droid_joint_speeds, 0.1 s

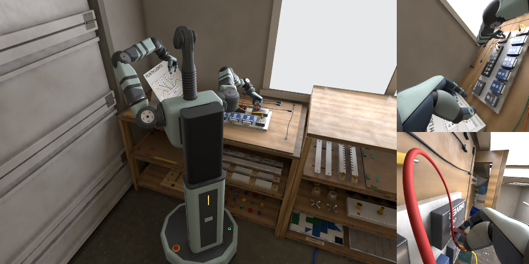R joints 100 20 -33 61 39 -72 35, 321 -566 75, -59 35 -73, -49 -87 -2, 0, tips 13 31 104, 13 49 106, 6 38 53, -8 36 47. L joints 142 15 67 87 42 -35 -52, 483 -39 379, -1 0 -100, -54 84 0, 13, tips 13 -21 104, 13 -57 105, 5 -37 62, -9 -34 55. Torso joints 713. Base. Camera -982 333 996, 77 -27 -58, -35 -93 -3

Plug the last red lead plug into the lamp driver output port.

[-0.03, 0.01, 0.02, -0.02, -0.01, 0.01, 0.02, 1.00, 0.000, 0.000, 0.000, 0.000, 0.000, 0.000, 0.000, 0.000, 0.000, 0.000, 0.000, 0.000, 0.00, -0.01, 0.00, -0.01, 0.00, 0.00, 0.00, 0.83, 0.000, 0.000, 0.000, 0.000, 0.000, 0.000, 0.000, 0.000, 0.000, 0.000, 0.000, 0.000, -0.001, 0.000, 0.000, 0.00]
